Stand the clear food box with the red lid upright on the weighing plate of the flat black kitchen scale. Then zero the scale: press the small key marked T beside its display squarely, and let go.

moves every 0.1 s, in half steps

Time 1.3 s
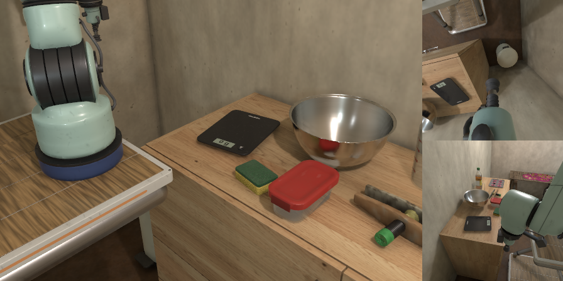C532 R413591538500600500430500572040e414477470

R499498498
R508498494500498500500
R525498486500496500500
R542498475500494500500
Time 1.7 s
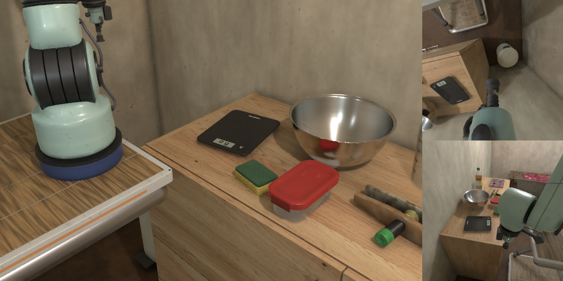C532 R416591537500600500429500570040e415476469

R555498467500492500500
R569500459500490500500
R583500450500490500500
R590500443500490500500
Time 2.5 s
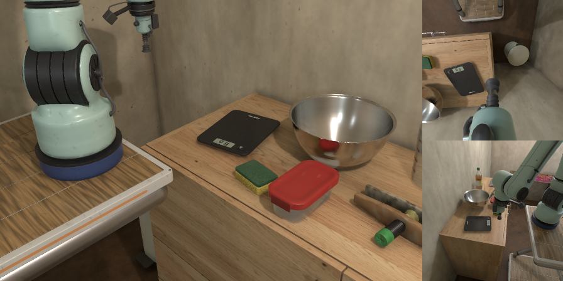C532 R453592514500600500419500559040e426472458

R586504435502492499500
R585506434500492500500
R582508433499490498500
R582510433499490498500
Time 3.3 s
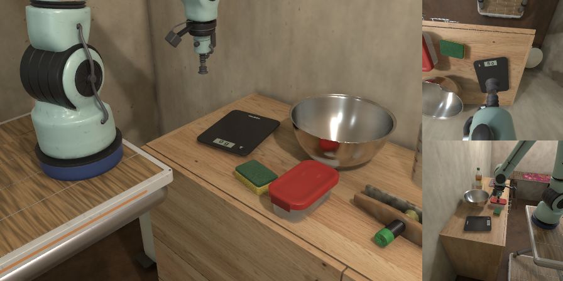C532 R490597485500600500411500547040e439473456

R580518430499490498500
R577520430500490500500
R577522430500490500500
R576526428499490498500
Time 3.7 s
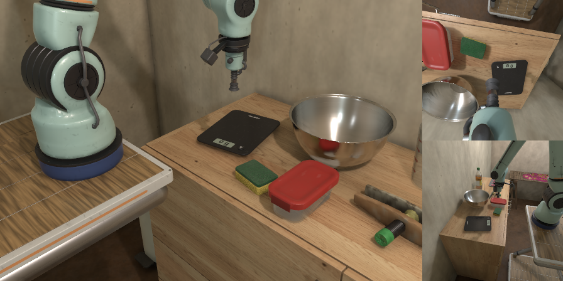C532 R506601472499600500409499541040e452476459

R574528429499490498500
R573532431502490499500
R571536432502490499500
R570542433499490498500
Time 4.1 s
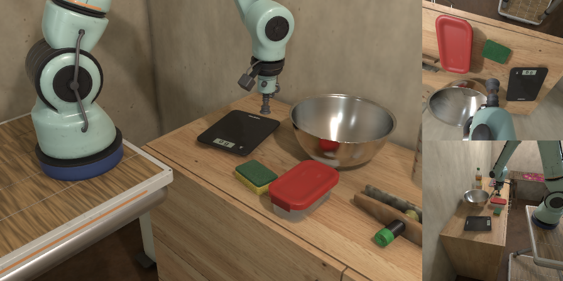C532 R523609457499600501406499533040e469482457

R567548433499490498500
R562552436500490500500
R556556441500490500500e578550480
R546556452500490497500
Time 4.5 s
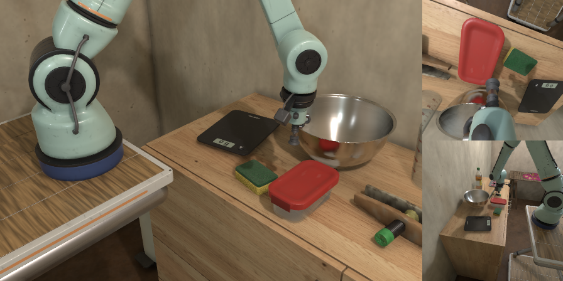C532 R539623442499600500403499525040e487493453

R536552462500490497500
R525540473499492498500
R515530483499494498500
R505516491500496500500
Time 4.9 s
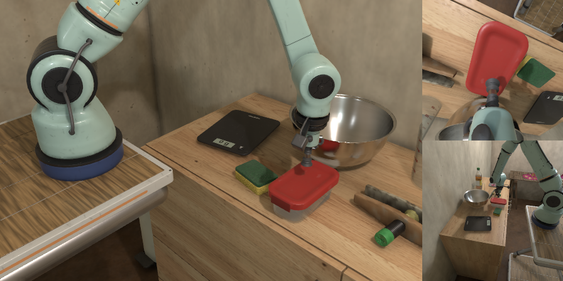C532 R544631436500600500402500520040e497501449

hold
R497498500
hold
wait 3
R496494501
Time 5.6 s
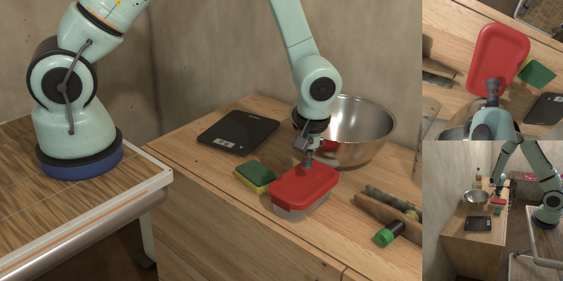C532 R544632436500600500402500519040e498501449

hold
hold
R497500500
R495516497
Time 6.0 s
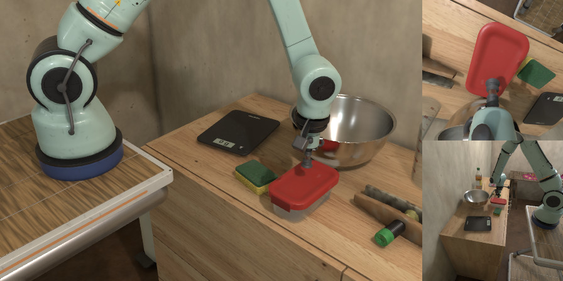C532 R544632436500600500402500519040e498501449

R494534495
R496542495
R498540497500500500460
R497532500
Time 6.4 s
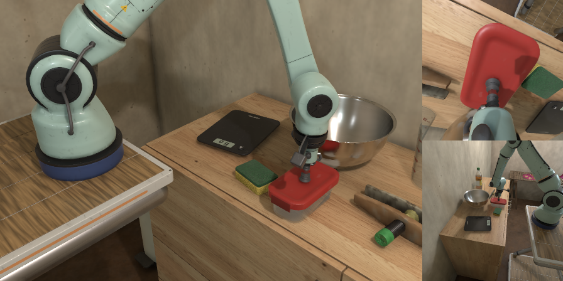C532 R543641435499600500402499519040e503507449

R497522500
R497510500
hold
hold
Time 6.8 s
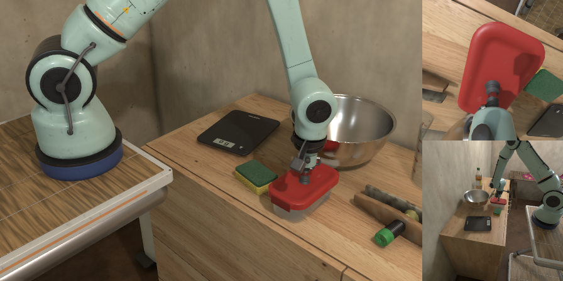C532 R543643435500600500402500519000e505509449

hold
hold
R494486499
R493470501500502500500
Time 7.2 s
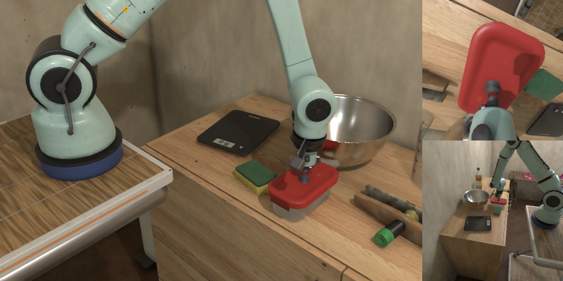C532 R543641435499600500402499519000e504508449

R486450501502514499500
R472438504500528500500
R450436514500534500500
R430442527500534500500
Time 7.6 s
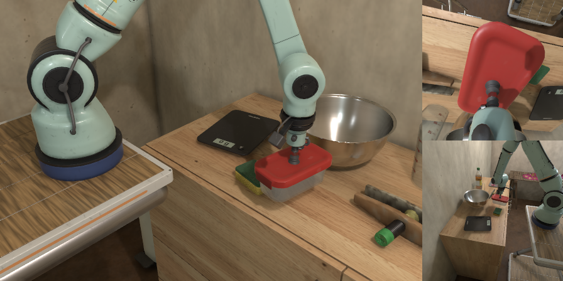C532 R537631437500600500407500536000e495499451

R419460543500532500500
R420480560500532500500
R429494575498534501500
R441498587498534501500
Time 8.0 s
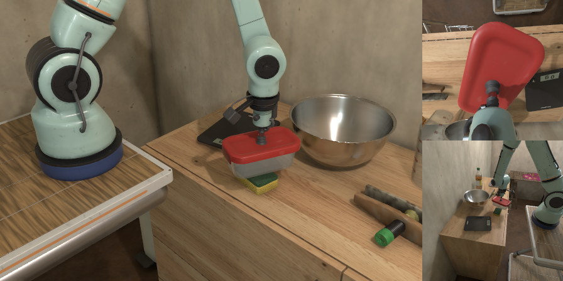C532 R519625452500600500421500561000e482491462

R455498596501532502500
R469498600501532502500
R480498604500534500500e453514580
R488498605500534500500e453518580
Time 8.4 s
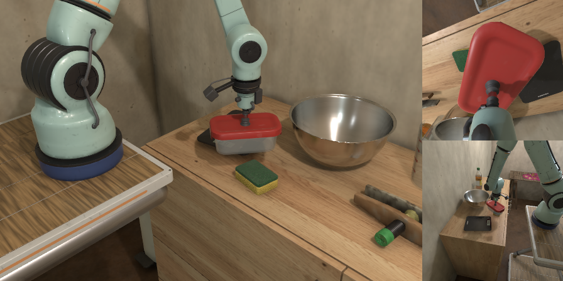C532 R512625474500600500439500579000e472493478

R494498606500532500500
R498498605502532499500
R504498606502532499500
R507502603500534500500
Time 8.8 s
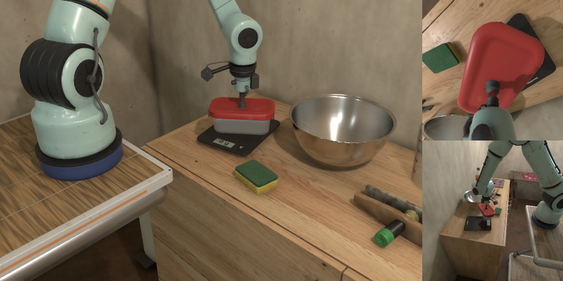C532 R513626498500600500460500592000e462498493

R507510596500534500500
R506520589502532499500
R505528572502532499500
R502530552500532500500
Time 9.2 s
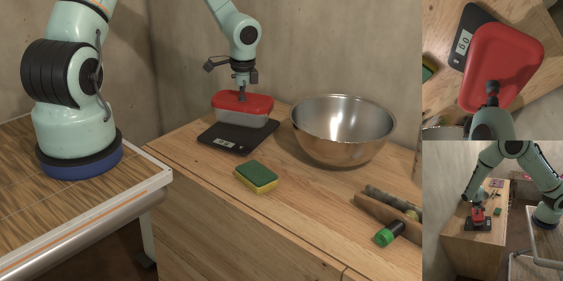C532 R514631516500600500485500599000e457507506

R502528529501528502500
R501522512502522499500
R500512503502512499500
hold
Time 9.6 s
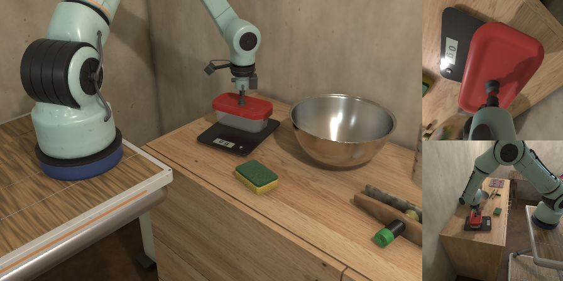C532 R514635519500600500498500600000e457513510

hold
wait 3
R502498496
hold
hold
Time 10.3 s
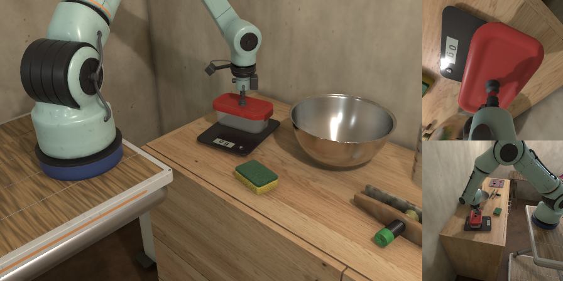C532 R514635518500600500498500600000e458513510

hold
R499504498
R499510498
R499510498
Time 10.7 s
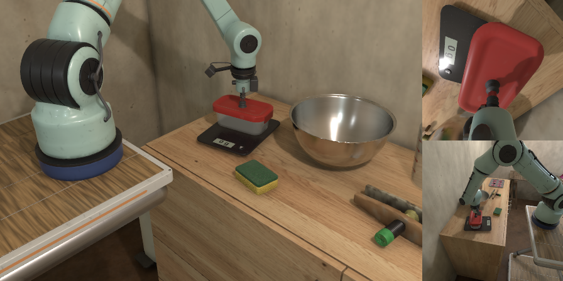C532 R514637518500600500498500600000e458513510

R499508498
R499506498
R499502498500500500530
hold
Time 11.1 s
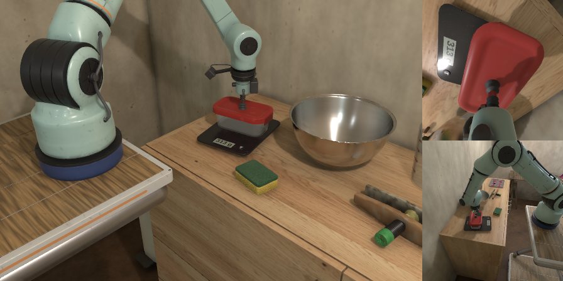C532 R514638518500600500498500600000e459514511

hold
hold
hold
hold
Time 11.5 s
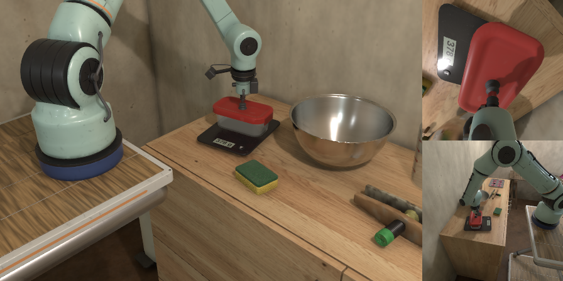C532 R514638518500600500498500600040e459514511

R499488498
R498474494
R495466481
R494466464
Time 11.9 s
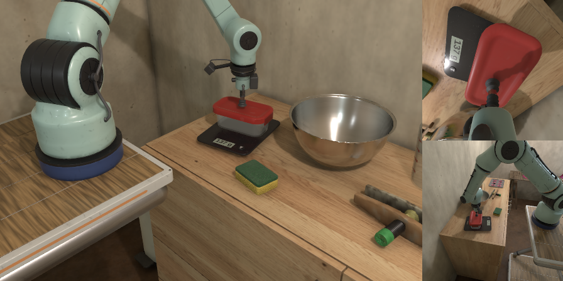C532 R514633516500600500498500600040e458511509

R494476444
R491490426
R489500415
R489510412e531488471
